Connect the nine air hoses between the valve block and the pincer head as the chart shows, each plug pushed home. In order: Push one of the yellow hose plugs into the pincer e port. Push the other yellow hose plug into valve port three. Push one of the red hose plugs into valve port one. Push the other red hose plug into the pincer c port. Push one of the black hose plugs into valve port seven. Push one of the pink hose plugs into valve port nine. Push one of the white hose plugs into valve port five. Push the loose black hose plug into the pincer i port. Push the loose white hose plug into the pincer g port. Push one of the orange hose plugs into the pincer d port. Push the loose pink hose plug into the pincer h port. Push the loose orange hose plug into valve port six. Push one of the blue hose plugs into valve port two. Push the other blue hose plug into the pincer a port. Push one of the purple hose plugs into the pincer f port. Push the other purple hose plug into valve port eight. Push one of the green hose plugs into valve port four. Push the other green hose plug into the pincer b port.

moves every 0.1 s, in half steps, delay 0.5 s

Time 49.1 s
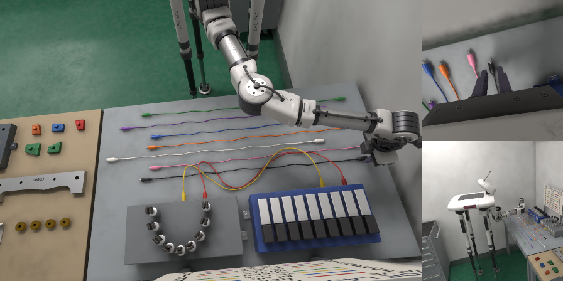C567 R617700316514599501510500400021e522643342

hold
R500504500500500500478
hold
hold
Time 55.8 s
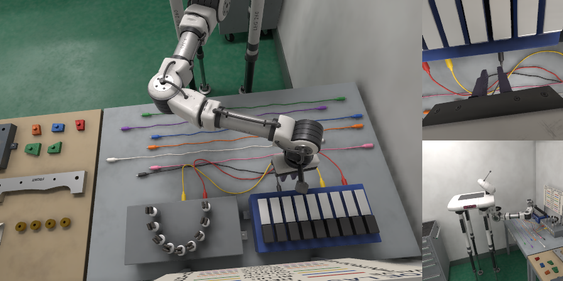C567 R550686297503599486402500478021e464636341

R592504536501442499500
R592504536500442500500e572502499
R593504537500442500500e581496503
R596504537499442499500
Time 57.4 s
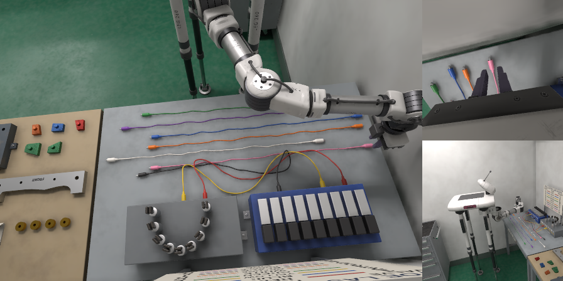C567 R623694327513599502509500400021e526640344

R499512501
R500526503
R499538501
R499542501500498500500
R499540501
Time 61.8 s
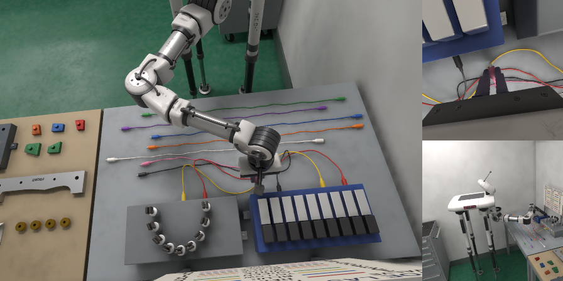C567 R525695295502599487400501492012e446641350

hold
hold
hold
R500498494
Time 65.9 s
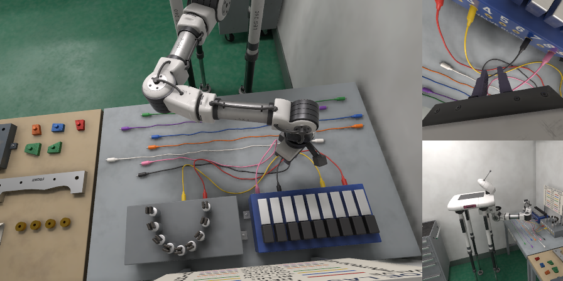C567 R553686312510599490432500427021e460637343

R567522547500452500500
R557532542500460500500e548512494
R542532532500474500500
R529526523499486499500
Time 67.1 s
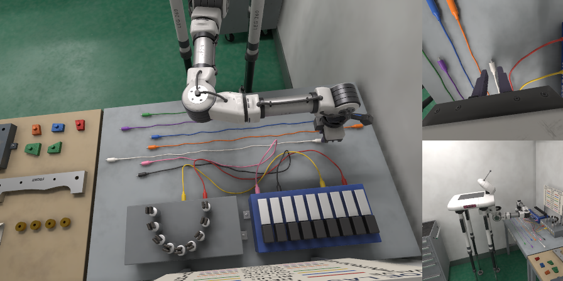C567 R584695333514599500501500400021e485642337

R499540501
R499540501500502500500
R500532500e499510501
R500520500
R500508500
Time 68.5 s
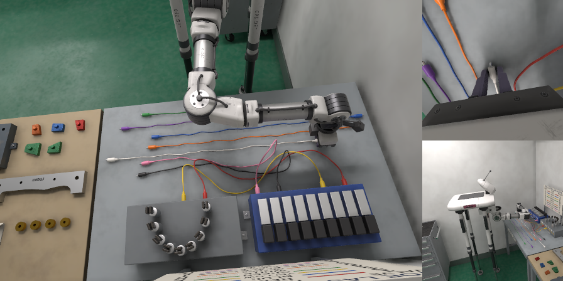C567 R583706333514599500500500400020e485648338

R499488496500502500500
R495470491500508500500
R489452488500522500500
R484444485500536500500
R479448476500548500500e483470499
R472460469500552500500e479472500
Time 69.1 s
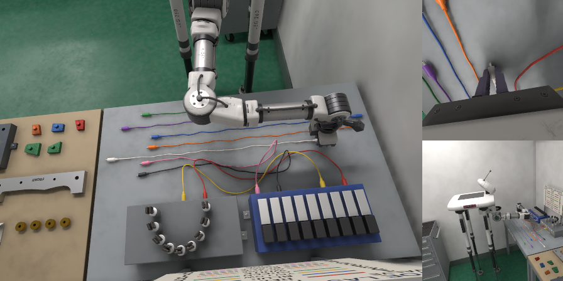C567 R583706333514599500500500400012e485648338

R466474466500554500500e477480502
R464484463500554500500e476490503
R464492463500552500500e471494504
R464498463500552500500e474498504
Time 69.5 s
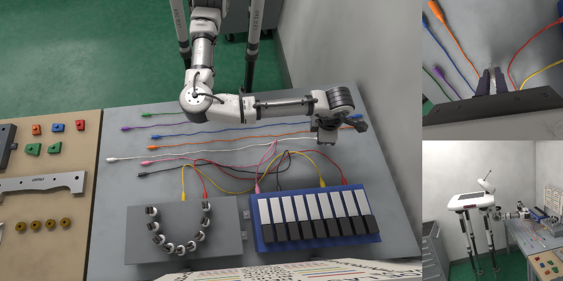C567 R581696330514599497481500402012e483644338

R464502463500554500500e481498503
R464502463500554500500e481496503
R464504460500552500500
R464504457500552500500
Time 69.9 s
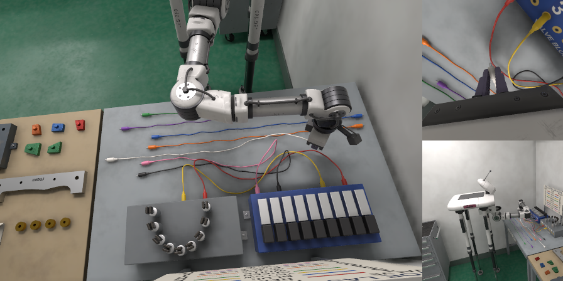C567 R574691323512599492444500417012e478640338

R467508452500554500500
R473510446499552501500
R480514445500544500500e507502499
R490518447500534500500e516498497
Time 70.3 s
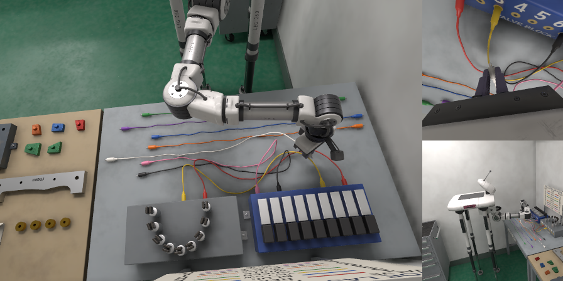C567 R566691315508599488417500444012e473639339

R495518453500520500500e516502497
R500516465
R501508477
R502502490
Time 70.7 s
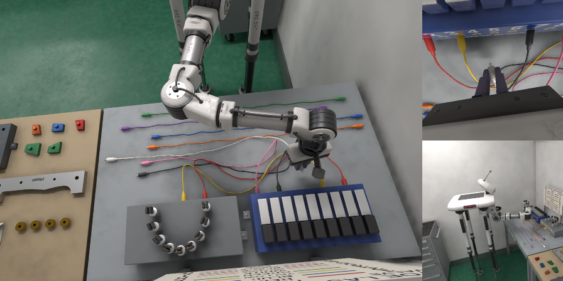C567 R560693305503599486402500479012e472641339

hold
hold
R500500500
hold
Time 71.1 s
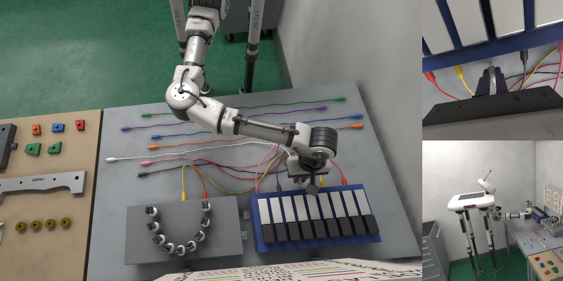C567 R559696296501599486400500492012e474641339

R501500499
R502502493
R502502487
R502500485
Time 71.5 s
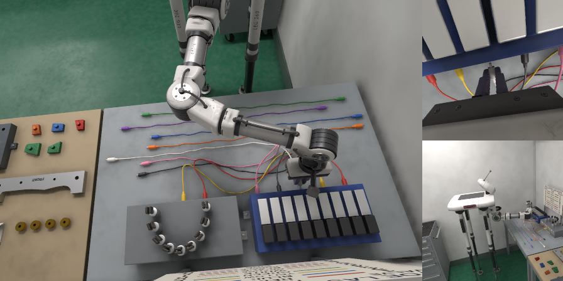C567 R559696295501599486400500492012e475641339

R502498485
R502500485
R502500482
R504500480
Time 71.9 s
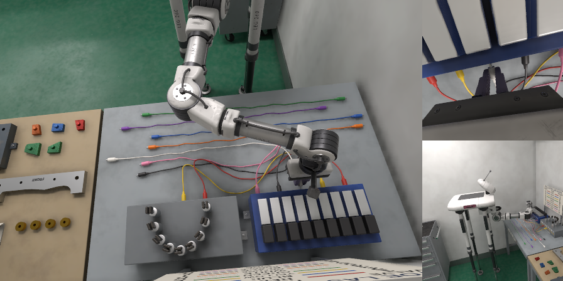C567 R559697294501599486400500492012e476641339

R502500479
R502500482
R502500487
R502500496
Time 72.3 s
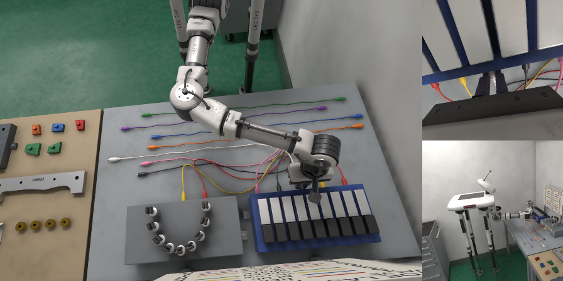C567 R559697291501599487400500492012e477642338

R501500501
R501500504
hold
hold
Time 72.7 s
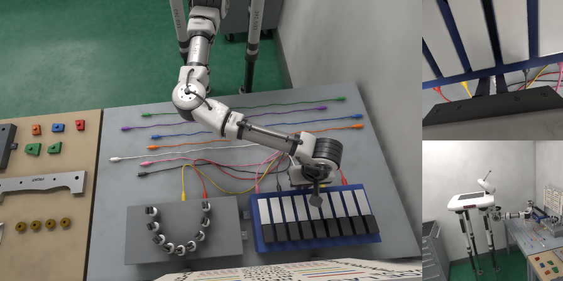C567 R560696290501599488400500491012e479642338

R501500501500500500515
R500500503500500500509
hold
hold
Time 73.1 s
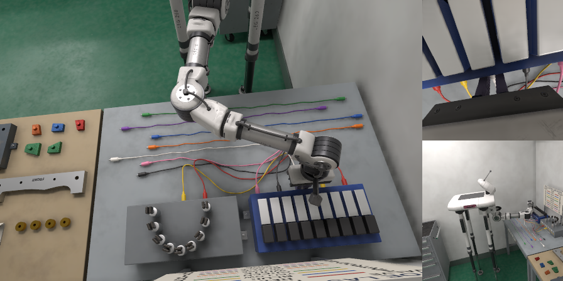C567 R560697290501599486400500492012e478642338

hold
R500500500
R501498501
R501482507
R495464515e492474500
R472448523500506500500
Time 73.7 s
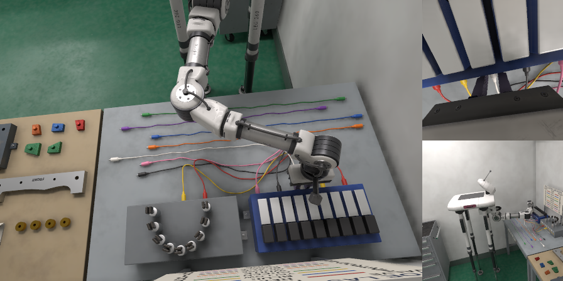C567 R560697291501599486400500492021e478642338

R445444526500514500500
R414462521500524500500
R393484513500530500500e409496528
R381498508503536500500e405498535
R379502507503538500500e407504541
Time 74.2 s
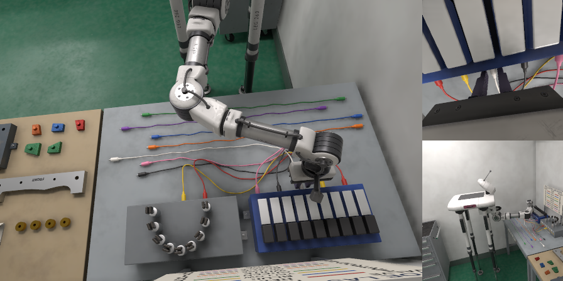C567 R559693292501599486400500492021e477640338

R381506508501540501500e411510545
R381506508500542500500e417504548
R381504508500544500500
R381502508501546501500
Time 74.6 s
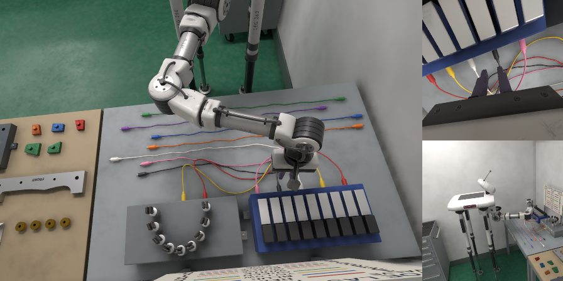C567 R543685296499599485400500507021e462636342

R382502510501546501500e432504556
R382504510501546501500e435500559
R381504508500544500500e443502560
R382502507500544500500e449502557
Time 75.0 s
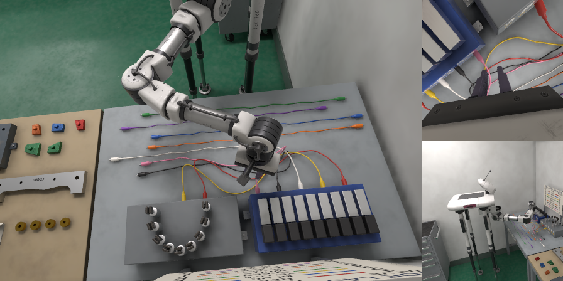C567 R518686298496599487406501535021e443637352

R382500507500544500500
R381504508501544501500
R379500507501542501500e462502556
R381504508500540500500e468498551
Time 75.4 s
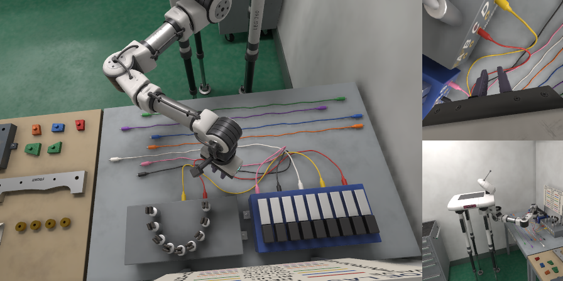C567 R493686300491599489423500564021e428638363

R382506507500538500500e469498552
R385510507500534500500
R399518508501528501500
R418528507500522503500
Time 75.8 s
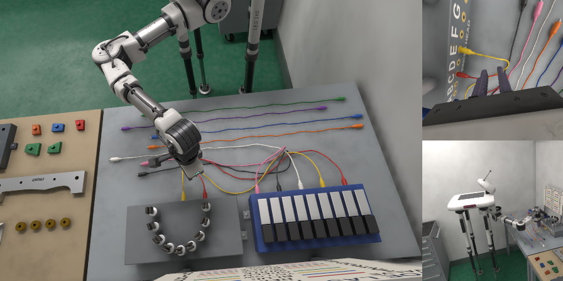C567 R468687302488599493448500585021e418640376

R445532504499514501500
R464528502500508500500e495508513
R480518502
hold
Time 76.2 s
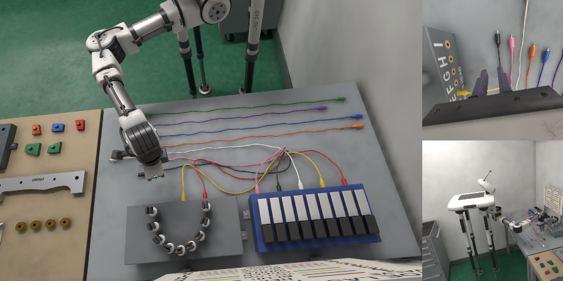C567 R443688303487599496473500596021e412640387

R500502500
hold
R500500500
hold
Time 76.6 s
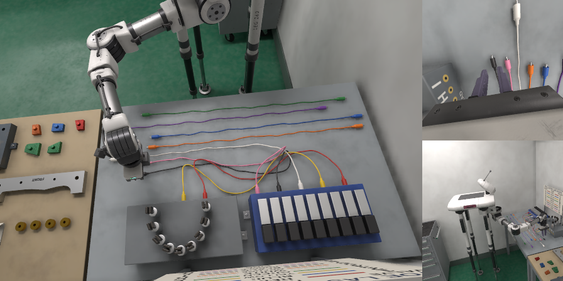C567 R430694305487599498485500599021e410643391

R500502500
R500512497500498500500
R502524496500496500500
R503536494500494500500
R500542494500492500500
R500540497
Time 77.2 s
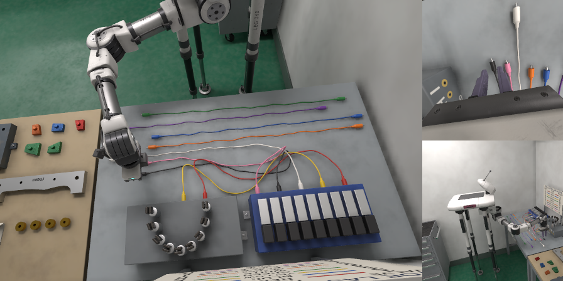C567 R428695305486599498485500599021e409643392

R500534500
R500522500e500504503
hold
R500506500
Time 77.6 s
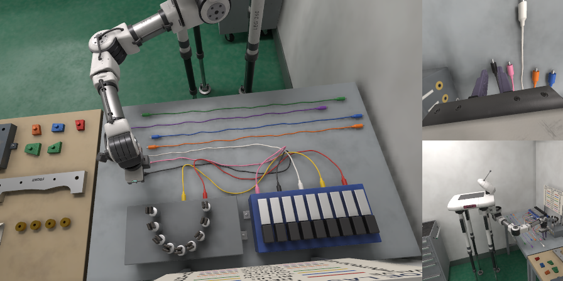C567 R429701304486599498482500598021e410646391

hold
R500506500500500500478
hold
hold
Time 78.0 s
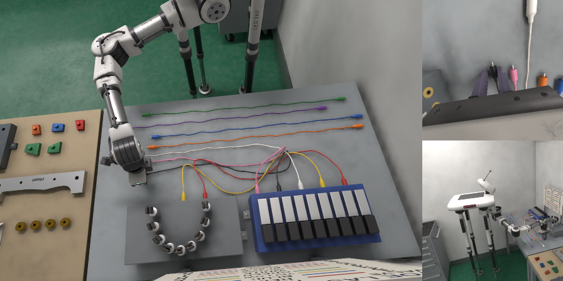C567 R429706304486599497480500598021e410649392

hold
hold
hold
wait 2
R500488497500496500500
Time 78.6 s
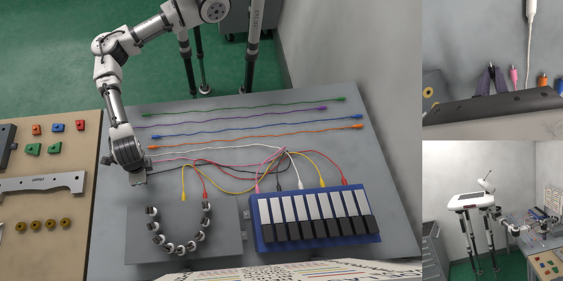C567 R429706304486599497480500598013e410649392

R500472497500490500500
R500460497500474500500
R501460499500458500500
R502464496500446500500e494476508
R503468494500442500500e494474508
R502470493500442500500
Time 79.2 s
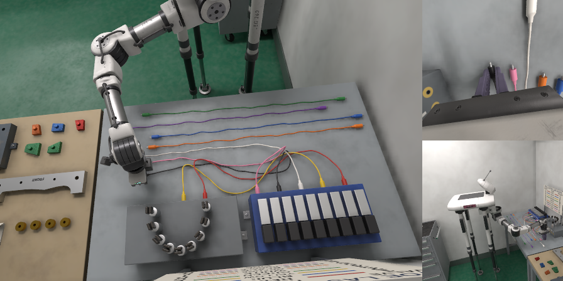C567 R429706303487599497479500598013e410648392

R505472490500442500500
R506480483500442500500
R508488479500442500500e503494492
R508498474500442500500e505492487
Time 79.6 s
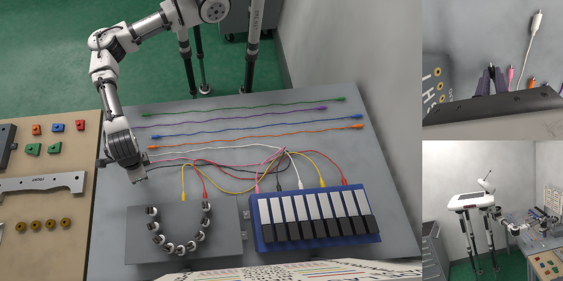C567 R429697303488599493453500588013e409644393

R510506472500442500500
R509510471500442500500
R506510468500442500500
R504512466500448500500
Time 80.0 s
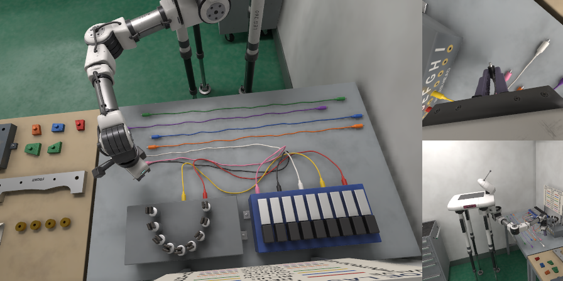C567 R430692301491599489421500561013e409641393

R506514465499456501500e514504474
R505516463499474501500e516502472
R503516465e517504471
R503512476e512504478
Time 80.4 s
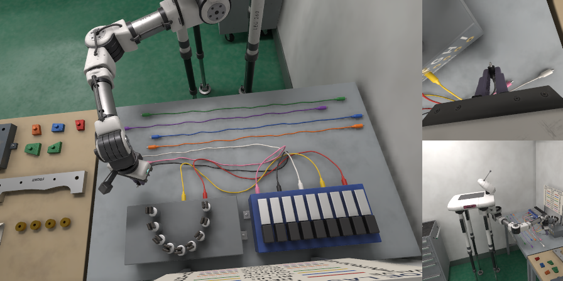C567 R432692295497599487403500523013e410641390

R501504489500500500500
R500500497
hold
hold
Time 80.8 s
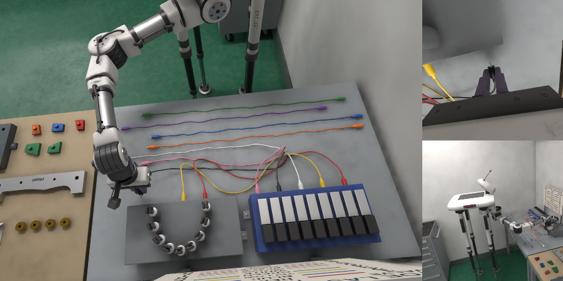C567 R433695288501599486400500492013e413642384

R500500500
hold
hold
R500498494
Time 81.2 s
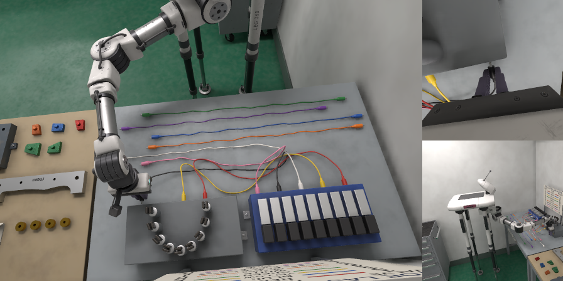C567 R433697284501599486400500492013e415643381

R501498489
R499498484
R501498483
R501498483
R501498483
R501498480
R501500477
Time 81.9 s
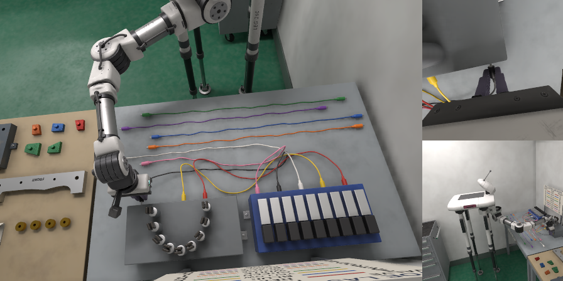C567 R433697283501599486400500492013e416643380

R501500480
hold
R499500493
R500498500
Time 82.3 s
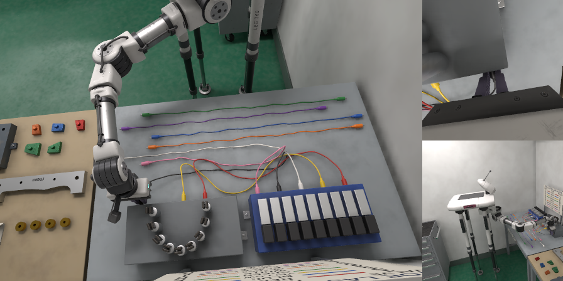C567 R433696281501599487400500492013e418642377

R500498503
hold
hold
R500498503500500500515
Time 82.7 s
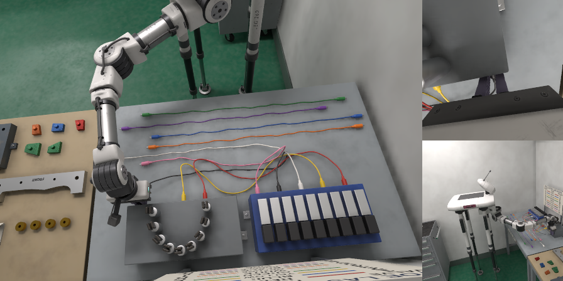C567 R433696279501599488400500492013e419642375

R500498503500500500509
hold
hold
hold
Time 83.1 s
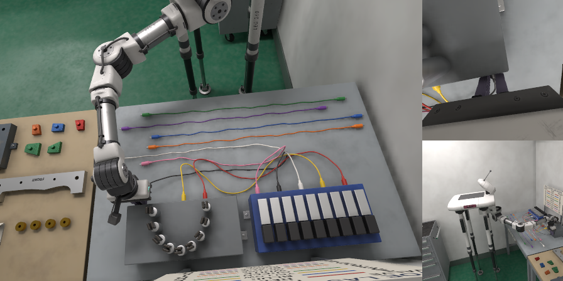C567 R433697279501599486400500492013e418643376

hold
R500494503
R498476510e492484512
R495460521500504500500e486478521
R484450536500518500500e479476533
R474456545500534500500e474476543
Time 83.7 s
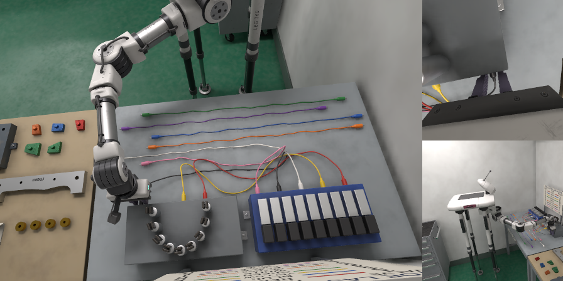C567 R433696280501599486400500492022e418643377

R467470546500548500500
R462488545500554500500
R461500543499556501500
R461504541499556501500e483498537
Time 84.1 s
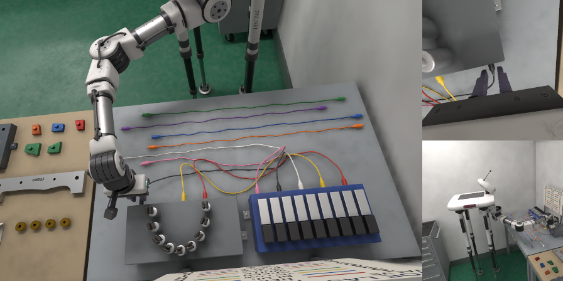C567 R433690283500599486400500494022e416640379

R463504539500556500500e486496535
R463504539500556500500e484498530
R463504539499556501500e487498533
R463504539499556501500
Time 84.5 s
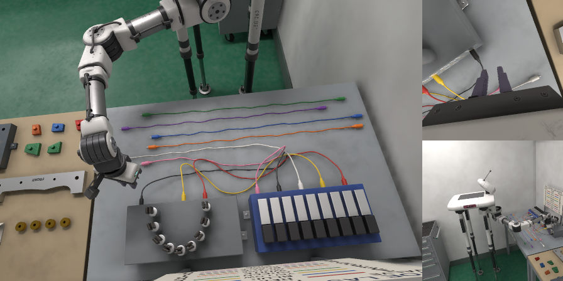C567 R425685293495599486404499529022e411637388

R463504539500556500500
R464508541500556500500
R463514542499556501500
R463518542499554501500e491506532
